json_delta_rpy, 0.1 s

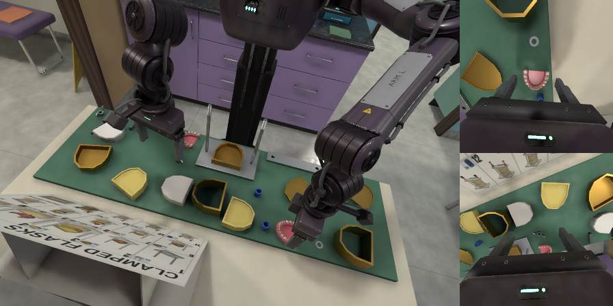R 536 -150 1014, 0 1 -100, -25 -97 0, 94. L 599 217 921, 0 0 -100, 98 -22 0, 80. Base. Camera 873 47 1466, -63 -6 -77, -24 96 12

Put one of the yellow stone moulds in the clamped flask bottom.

{"right": {"position": {"x": 13.8, "y": -19.2, "z": -15.1}, "rotation": {"roll": 0.0, "pitch": -0.1, "yaw": -1.7}}}
